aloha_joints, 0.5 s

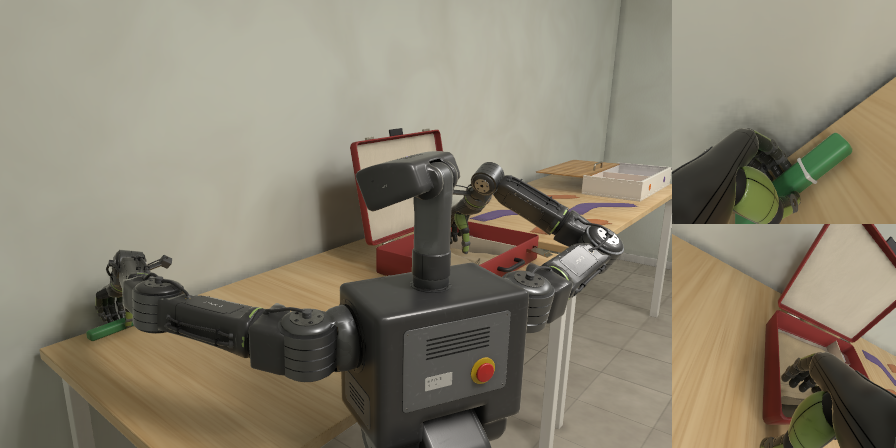R joints 102 72 -69 110 82 -90 37, 458 -338 180, -1 0 -100, 100 0 -1, 72, tips 15 4 125, 20 91 126, 4 90 125, -13 91 122, -27 92 108. L joints 94 47 -99 42 81 -49 24, 680 516 23, 8 2 -100, -92 -39 -8, 25, tips 16 -27 124, 21 -67 125, 4 -67 125, -13 -66 122, -27 -65 109. Torso joints 222. Base. Camera -739 462 628, 90 -34 -26, -36 -93 -2
[1.648, 0.816, -1.727, 0.726, 1.419, -0.851, 0.416, 0.26, 0.016, -0.027, 0.124, 0.021, -0.067, 0.125, 0.004, -0.067, 0.125, -0.013, -0.066, 0.122, -0.027, -0.065, 0.109, 1.777, 1.248, -1.206, 1.920, 1.427, -1.571, 0.649, 0.75, 0.015, 0.004, 0.125, 0.020, 0.091, 0.126, 0.004, 0.090, 0.125, -0.013, 0.091, 0.122, -0.027, 0.092, 0.108, 0.222, 0.000, 0.000, 0.000]

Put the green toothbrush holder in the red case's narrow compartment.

[1.671, 0.820, -1.721, 0.736, 1.413, -0.877, 0.415, 0.11, 0.017, -0.048, 0.117, 0.021, -0.056, 0.122, 0.004, -0.061, 0.123, -0.012, -0.063, 0.121, -0.027, -0.063, 0.109, 1.777, 1.249, -1.205, 1.920, 1.427, -1.570, 0.649, 0.75, 0.015, 0.004, 0.124, 0.020, 0.091, 0.126, 0.004, 0.090, 0.125, -0.013, 0.092, 0.121, -0.027, 0.092, 0.108, 0.222, 0.000, 0.000, 0.000]
